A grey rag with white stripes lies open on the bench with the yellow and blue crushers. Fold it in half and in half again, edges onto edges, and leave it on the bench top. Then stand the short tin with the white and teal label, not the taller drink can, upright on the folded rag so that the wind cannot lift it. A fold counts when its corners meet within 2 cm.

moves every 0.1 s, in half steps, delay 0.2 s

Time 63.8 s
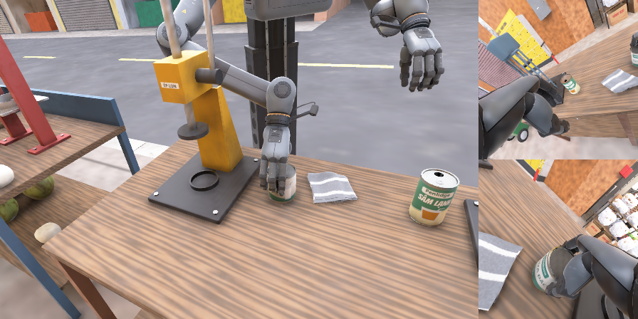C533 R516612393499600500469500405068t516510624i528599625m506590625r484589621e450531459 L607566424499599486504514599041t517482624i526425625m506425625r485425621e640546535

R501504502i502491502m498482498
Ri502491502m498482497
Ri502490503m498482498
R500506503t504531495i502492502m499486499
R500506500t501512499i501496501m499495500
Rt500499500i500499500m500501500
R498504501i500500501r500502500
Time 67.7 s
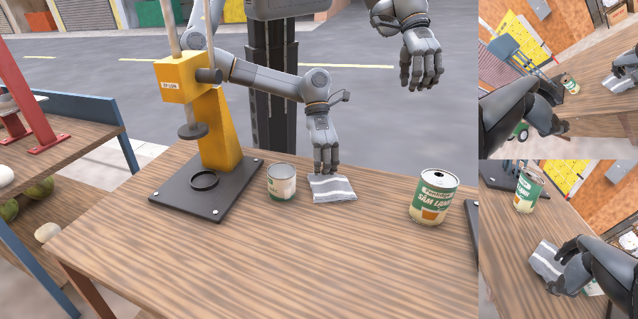C533 R549612405500600500498500400046t517515624i526578625m506578625r484580621e465537454 L607566424499599486504514599041t517482624i526425625m506425625r485425621e640546535

Re502516519
Re504534540
Re507542551
Re511542553
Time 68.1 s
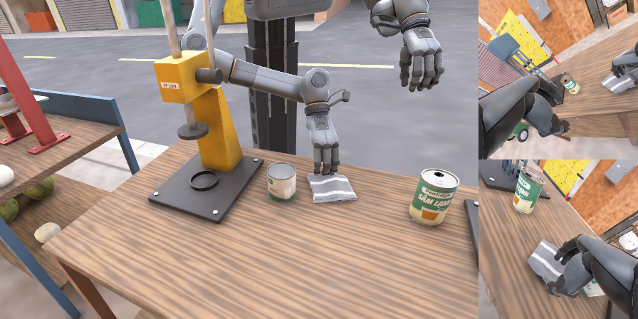C533 R549612405500600500498500400048t517515624i526579625m506579625r484580621e465538455 L607566424499599486504514599041t517482624i526425625m506425625r485425621e640546535

Re512534544
R498502501
hold
hold
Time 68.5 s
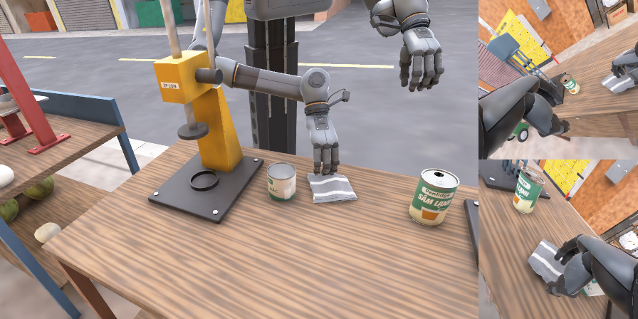C533 R549612405500600500498500400048t517515624i526579625m506579625r484580621e467546465 L607566424499599486504514599041t517482624i526425625m506425625r485425621e640546535

R502514499496500501500
R502530499493498501500
R503538500493498501500
R503534500493500501500
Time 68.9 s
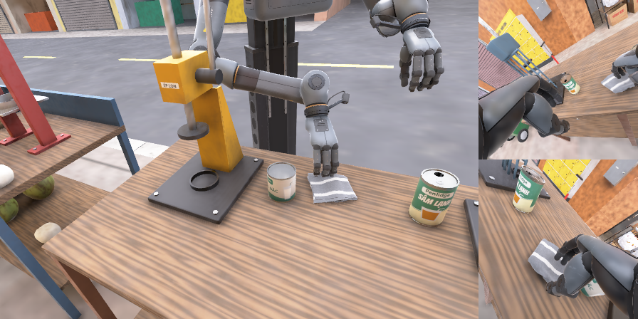C533 R549615405500600498499498400048t517515624i526579625m506579625r484580621e468548467 L607566424499599486504514599041t517482624i526425625m506425625r485425621e640546535

R502520499494500499500
hold
hold
hold
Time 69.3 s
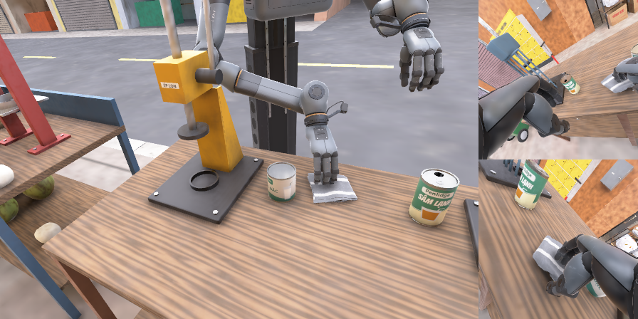C533 R549620404500600494499494400048t517515624i526579625m506579625r484580621e470549468 L607566424499599486504514599041t517482624i526425625m506425625r485425621e640546535

R500502500
R500506500
R500510500
R500510500
R499510498
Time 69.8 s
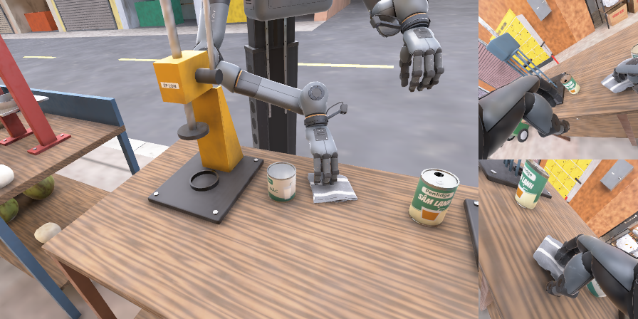C533 R549621404500600494499494400048t517515624i526579625m506579625r484580621e470549468 L607566424499599486504514599041t517482624i526425625m506425625r485425621e640546535

hold
hold
hold
hold
R498510501501500502500
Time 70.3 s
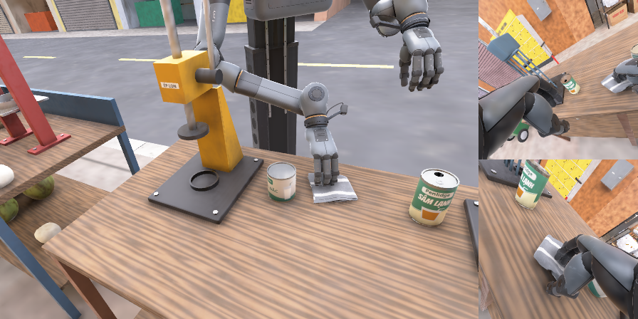C533 R550621404500600494499494400048t516514623i526579625m506579625r484580621e470549468 L607566424499599486504514599041t517482624i526425625m506425625r485425621e640546535

hold
Rt501500500
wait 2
Rt501505500i500495500m500495500r500495500
hold
R497508500m500495500r500495500
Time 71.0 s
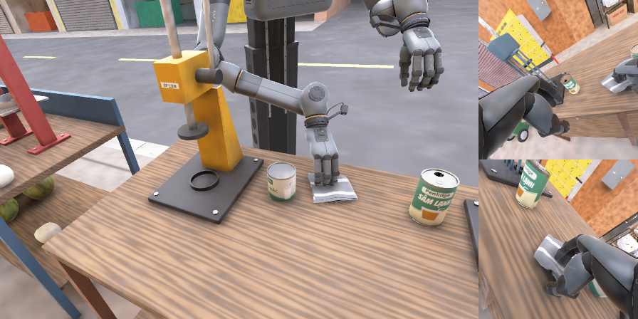C533 R550621404500600495499495400047t516514623i526578625m506578625r485579621e471549468 L607566424499599486504514599041t517482624i526425625m506425625r485425621e640546535

Ri500495500m500495500r501494500
R497510500502500499500t500504500i500495500m500495500r501494500
Rt500504500i500495500m500495500r501494500
Rt500505500i499495500m500495500r501494500
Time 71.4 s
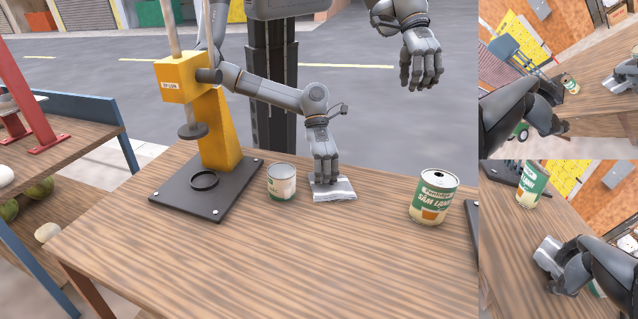C533 R550621404500600495500495400039t517517623i526574625m506571625r485571621e470549468 L607566424499599486504514599041t517482624i526425625m506425625r485425621e640546535

Rt500505500i499494500m500495500r501494500
Rt500505500m500495500r501494499
Rt500505500i499494500m500494500r501494499
Rt500505500i500498500m500494500r501494500
